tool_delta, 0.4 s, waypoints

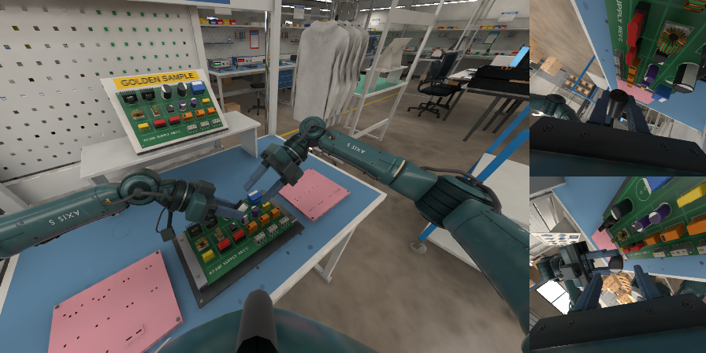R -20 313 323, -68 57 -46, 63 78 5, 54. L -71 348 293, 80 58 18, -40 28 87, 28. Base. Camera 480, 0 63 78, 100 0 0

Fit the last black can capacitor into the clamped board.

R500500501 L499499502500499502472 B500500500
